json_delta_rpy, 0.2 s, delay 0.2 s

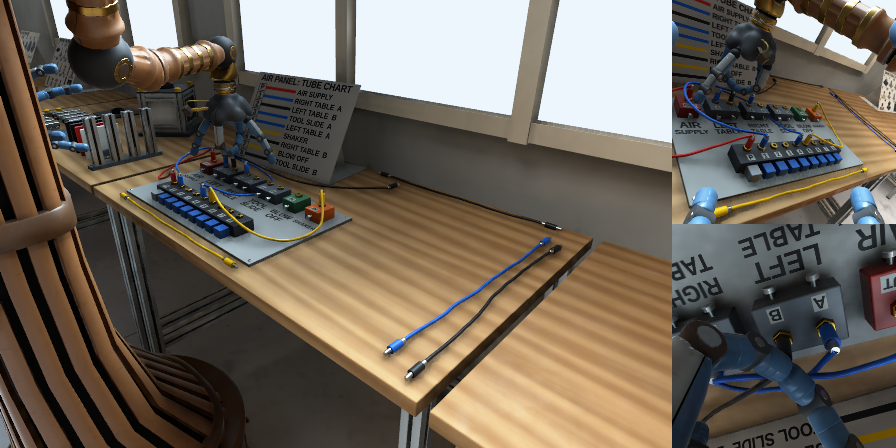R 481 143 82, 1 0 -100, 87 49 1, 0, tips 0 -6 161, 124 0 173, 0 7 161, -122 0 174. L 122 298 244, 84 -55 2, -19 -26 95, 195, tips 0 110 179, 110 0 179, 0 -109 179, -109 0 179. Camera -220 -1006 505, 63 64 -44, 72 -70 0

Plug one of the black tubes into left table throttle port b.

{"right": {"position": {"x": -0.2, "y": 0.2, "z": -2.2}}}
